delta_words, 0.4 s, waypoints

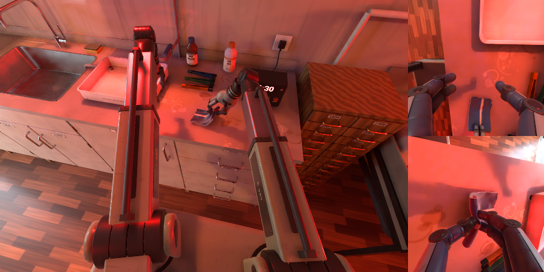R 43 651 589, -48 87 11, -85 -49 19, 0, tips 0 -7 143, 12 8 145, -12 8 146. L -196 563 624, 0 100 1, 25 0 97, 70, tips 0 44 145, 12 -43 147, -12 -44 146. Camera 1615, 0 82 57, 100 0 0

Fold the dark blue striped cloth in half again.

R right 16 down 14 near 2 tipnear 1 tipright 1 open 1t500503499i500496499m500496498 L away 1 tipnear 1 open 1t500500500i500500500m500500500
